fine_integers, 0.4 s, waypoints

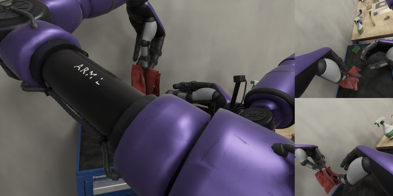R 695 205 212, 73 68 -9, 68 -73 7, 37, tips 26 50 218, 37 113 220, 7 113 219, -22 114 212, -48 118 191. L 793 300 304, -11 14 -98, -64 75 18, 0, tips 26 -71 217, 37 -95 220, 7 -89 219, -22 -88 212, -49 -92 191. Camera 12 541 431, 90 -29 -32, -29 -96 5
69538,20477,21227,-18700,-8084,-17497,3675,2637,5035,21807,3654,11342,21962,698,11319,21936,-2185,11394,21242,-4830,11770,19113,79262,29959,30393,10546,-28831,-2582,0,2635,-7094,21715,3707,-9478,21978,657,-8916,21943,-2164,-8832,21244,-4860,-9191,19062

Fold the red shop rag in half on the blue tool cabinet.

69276,20166,19546,-18190,-6628,-18142,3693,2643,5041,21808,3663,11412,21907,699,11388,21937,-2201,11396,21226,-4813,11741,19146,79210,30062,30462,10559,-28856,-2507,0,2870,-9510,20820,3562,-8063,21388,794,-8167,21579,-2165,-8864,21246,-4858,-9188,19062
